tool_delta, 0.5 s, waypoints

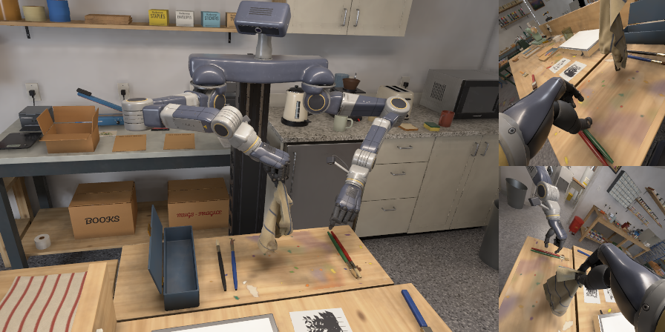R 110 484 892, 21 98 4, 97 -20 -15, 0, tips 15 42 125, 16 56 127, 7 45 63, -10 43 56, -22 42 51. L 305 663 963, -29 96 -5, 28 13 95, 24, tips 15 -20 125, 15 -74 125, 6 -44 74, -10 -41 66, -21 -39 60. Base. Camera 777, 2 44 90, 100 -5 0

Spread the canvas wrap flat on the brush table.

R500500500500500500501t501512496i503482494m500500501r500500500l500500500 L537480501510538477494t501497500i500504500m500500500r500500499l501500500 B500500500
